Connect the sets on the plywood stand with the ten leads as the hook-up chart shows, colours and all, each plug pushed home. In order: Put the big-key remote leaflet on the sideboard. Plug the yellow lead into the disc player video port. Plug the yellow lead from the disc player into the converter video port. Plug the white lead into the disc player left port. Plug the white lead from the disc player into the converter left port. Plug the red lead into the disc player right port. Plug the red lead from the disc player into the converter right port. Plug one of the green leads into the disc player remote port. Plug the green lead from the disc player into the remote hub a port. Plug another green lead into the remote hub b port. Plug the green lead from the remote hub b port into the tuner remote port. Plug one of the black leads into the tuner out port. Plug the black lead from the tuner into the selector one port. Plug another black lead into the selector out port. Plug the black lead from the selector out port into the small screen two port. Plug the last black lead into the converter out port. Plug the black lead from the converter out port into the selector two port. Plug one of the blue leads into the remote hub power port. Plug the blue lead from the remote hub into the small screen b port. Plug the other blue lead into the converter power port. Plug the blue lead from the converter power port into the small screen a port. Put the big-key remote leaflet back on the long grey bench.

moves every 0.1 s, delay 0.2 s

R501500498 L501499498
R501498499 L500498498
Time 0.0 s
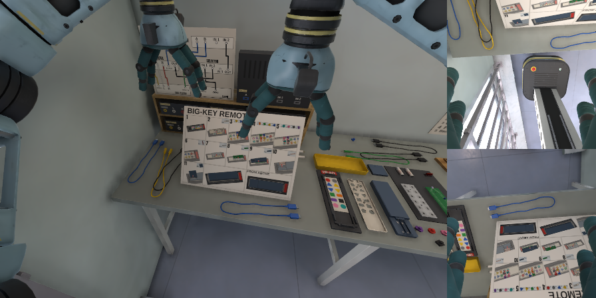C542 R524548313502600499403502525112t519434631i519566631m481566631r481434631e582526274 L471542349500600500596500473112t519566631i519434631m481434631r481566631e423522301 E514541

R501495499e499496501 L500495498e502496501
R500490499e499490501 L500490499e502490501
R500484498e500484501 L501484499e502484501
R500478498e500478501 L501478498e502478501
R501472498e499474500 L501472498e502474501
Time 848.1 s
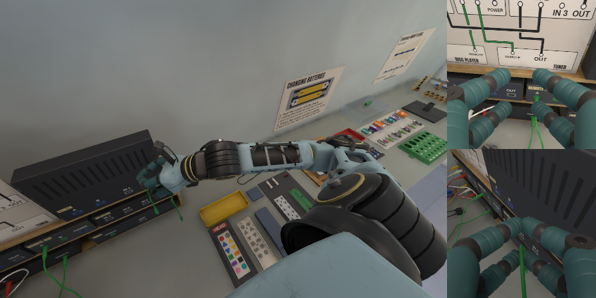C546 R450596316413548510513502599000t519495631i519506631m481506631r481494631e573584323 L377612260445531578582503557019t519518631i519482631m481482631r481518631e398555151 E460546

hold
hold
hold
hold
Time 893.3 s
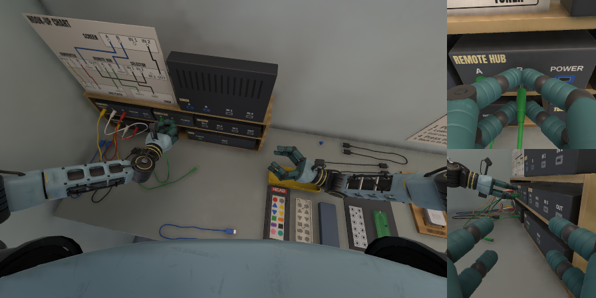C560 R546643322408491539539501592050t519467631i519533631m481533631r481467631e611579269 L449643353516531594598508481000t519506630i519494630m481491631r481509631e388581265 E500560

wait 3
L499499499
hold
L500499500
L501499501
L501499502
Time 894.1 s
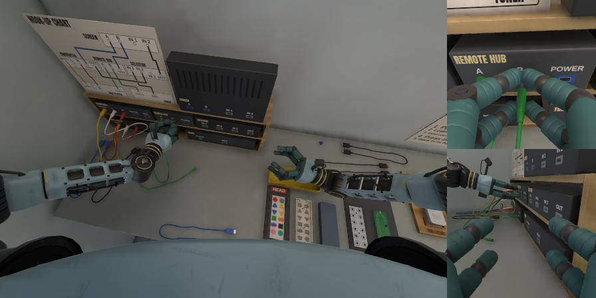C560 R546643322408491539539501592050t519467631i519533631m481533631r481467631e611579269 L449643353516531594598508481000t519506630i519494630m481491631r481509631e388581265 E500560

L501499502
L500499502
L500499502
L501499503
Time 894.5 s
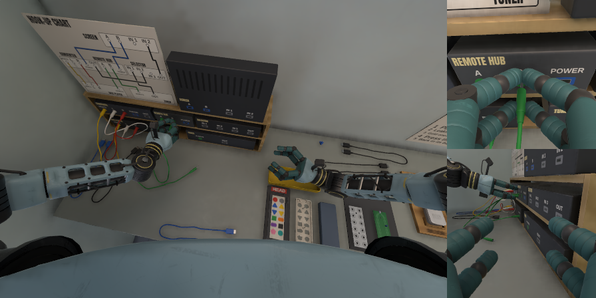C560 R546643322408491539539501592050t519467631i519533631m481533631r481467631e611579269 L449643354516531594598508481000t519506630i519494630m481491631r481509631e389581266 E500560

L501499503
L501499503
L500499503
L500499499r500492497
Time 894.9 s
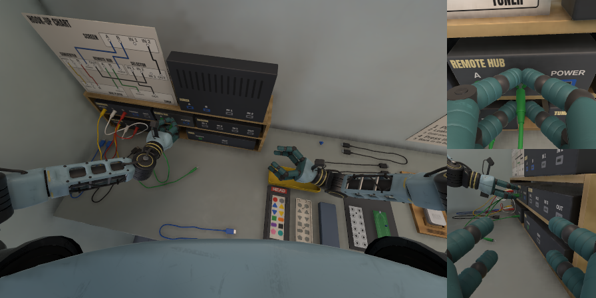C560 R546643322408491539539501592050t519467631i519533631m481533631r481467631e611579269 L450643355516531594598508481000t519506630i519494630m481491631r481509631e389581266 E500560

hold
hold
hold
hold
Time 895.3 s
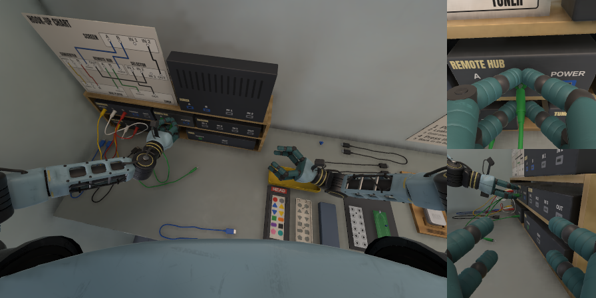C560 R546643322408491539539501592050t519467631i519533631m481533631r481467631e611579269 L450643355516531594598508481000t519506630i519494630m481491631r481509631e389581266 E500560

hold
Li500505498m500508497r500492497
Lt500500499i500501499m500504498r500496498
Lt500504500i500496500m500499499r500501499
Lt500506501i500494501m500496500r500503500
Li500494501r500503500
Lr500503501
Lr500501500
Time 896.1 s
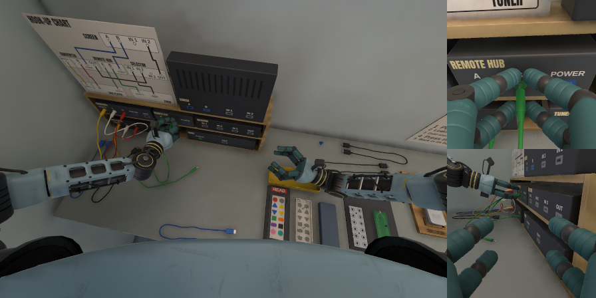C560 R546643322408491539539501592050t519467631i519533631m481533631r481467631e611579269 L450643355516531594598508481002t519510630i519491630m481489631r481511631e389581266 E500560

hold
hold
hold
hold
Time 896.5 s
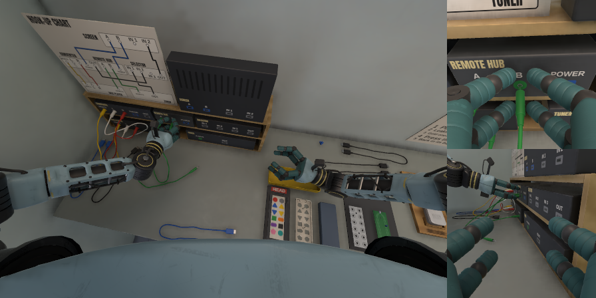C560 R546643322408491539539501592050t519467631i519533631m481533631r481467631e611579269 L450643355516531594598508481009t519512631i519487631m481487631r481513631e389581266 E500560

L499500499501500499500
L498499498502500499500
L498499498503501499500
L498499498504501499500
L499499498504501499500
L499499499504501499500
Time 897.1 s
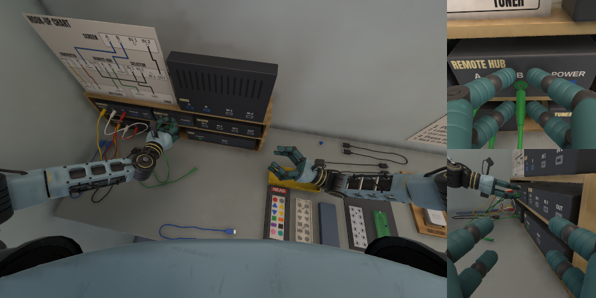C560 R546643322408491539539501592050t519467631i519533631m481533631r481467631e611579269 L449642355516529594598507481009t519512631i519487631m481487631r481513631e389581266 E500560

L499499499
L499500499
L499500499501500500500
hold
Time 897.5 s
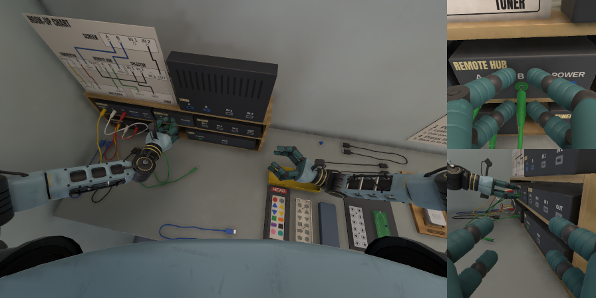C560 R546643322408491539539501592050t519467631i519533631m481533631r481467631e611579269 L449642355518525595598507480009t519512631i519487631m481487631r481513631e389582265 E500560

hold
hold
L500500498
L500500497
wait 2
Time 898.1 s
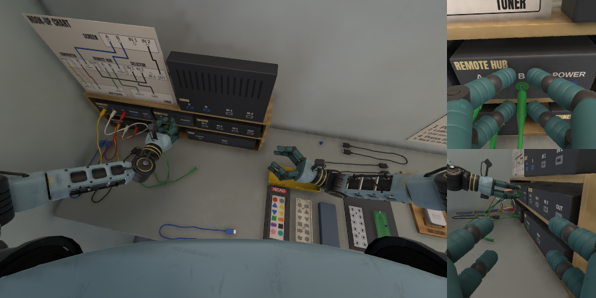C560 R546643322408491539539501592050t519467631i519533631m481533631r481467631e611579269 L449642354517524595598507480009t519512631i519487631m481487631r481513631e389582265 E500560

hold
Lt500495500i500505500m500505500r500496500
hold
Lt500495500i500505500m500505500r500496500
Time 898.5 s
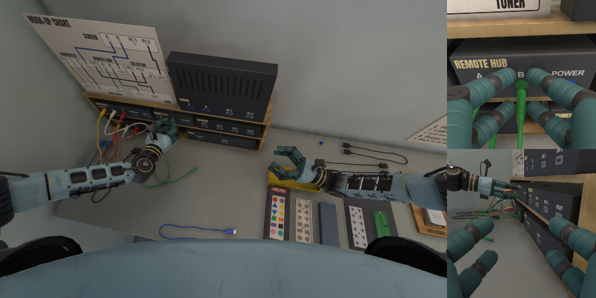C560 R546643322408491539539501592050t519467631i519533631m481533631r481467631e611579269 L449642354517524595598507480008t519512631i519488631m481488631r481512631e389582265 E500560

Lt500495500i500505500m500500499r500501500
Lt500498499i500503499m500505498r500496499
Lt500496497i500507496m500510495r500491496
Lt500493496i500512494m500515494r500485494
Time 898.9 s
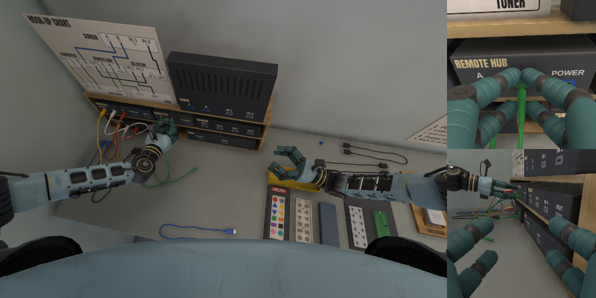C560 R546643322408491539539501592050t519467631i519533631m481533631r481467631e611579269 L449642354517524595598507480000t519506631i519493631m481489631r481512632e389582265 E500560

Lt500492496i500513493m500516493r500484493
Lm500516493
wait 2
L500499499
hold
L500498499
L499498499
L499497500
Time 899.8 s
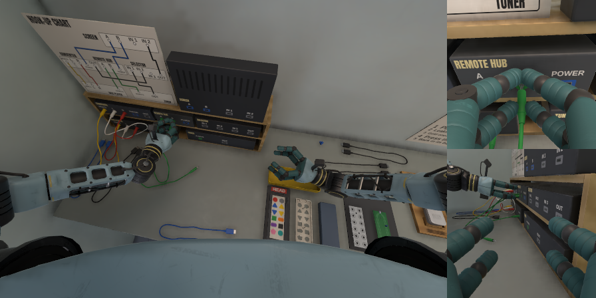C560 R546643322408491539539501592050t519467631i519533631m481533631r481467631e611579269 L449642354517524595598507480000t519505630i519494630m481490631r481511631e389582265 E500560

hold
L500498500
hold
hold
